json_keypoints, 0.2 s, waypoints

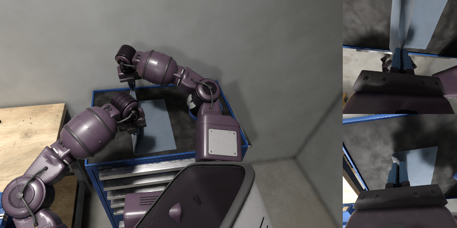R 778 -452 136, 14 -20 -97, -65 -76 6, 4. L 580 -256 137, 8 -25 -96, -69 -71 13, 4. Camera 155 132 805, 39 -57 -72, -81 -58 3
{"right": {"points": [761.3, -427.9, 252.9, 785.5, -442.6, 135.6, 769.7, -461.0, 137.2]}, "left": {"points": [570.6, -226.0, 252.8, 571.3, -264.8, 138.6, 588.0, -247.7, 135.4]}}

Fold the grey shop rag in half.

{"right": {"points": [761.6, -427.8, 252.0, 784.2, -444.2, 134.9, 771.2, -459.4, 136.2]}, "left": {"points": [571.1, -226.0, 252.3, 572.9, -263.5, 137.9, 586.7, -249.3, 135.2]}}
